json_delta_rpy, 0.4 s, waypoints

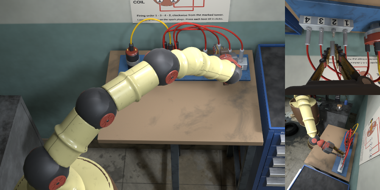R 656 -656 1080, 87 -8 -49, 6 100 -5, 16. Camera -588 -288 2455, 61 -1 -79, -11 -99 -7

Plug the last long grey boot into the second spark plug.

{"arm": {"position": {"x": 10.0, "y": -1.1, "z": -4.0}, "rotation": {"roll": 2.1, "pitch": -3.7, "yaw": -2.1}, "grip": 0.00}}
